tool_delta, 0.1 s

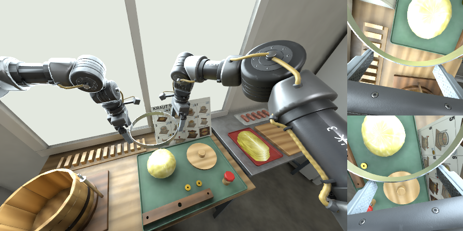R 15 391 447, -15 99 -6, -30 1 95, 107. L -204 392 377, 15 99 6, 31 1 -95, 107. Base. Camera 682, 0 62 79, 100 0 0

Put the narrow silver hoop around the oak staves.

R514499502499505500499 L512501499500505501499 B500500500
